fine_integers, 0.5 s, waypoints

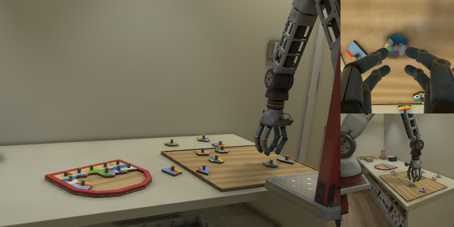R 707 -103 62, 0 0 -100, 0 100 0, 28, tips 18 -22 147, 18 22 146, -18 21 147, -18 -22 147. Camera -451 1001 478, 84 -50 -20, -49 -87 9
70689,-10310,6217,-51,-31394,13,2805,1824,-2188,14670,1842,2217,14641,-1842,2120,14677,-1842,-2153,14694

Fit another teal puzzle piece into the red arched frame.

70926,-10433,3536,-61,-31393,18,993,1824,-1195,14669,1842,1283,14643,-1842,1176,14678,-1842,-1022,14699
